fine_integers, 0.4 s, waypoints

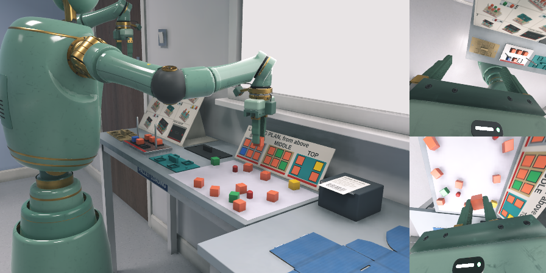R 467 -554 154, 1 -1 -100, 93 37 0, 24. L 424 324 358, 0 0 -100, 0 -100 0, 110. Base. Camera -283 -1366 441, 55 80 -25, 83 -56 0
46680,-55404,15351,17594,25917,-21,2406,42413,32359,35827,-31414,-14,22,11000,0,0,0

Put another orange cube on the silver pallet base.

43243,-40037,15302,19100,25023,70,1620,42413,32383,35833,-31420,-15,1,11000,7,14,0
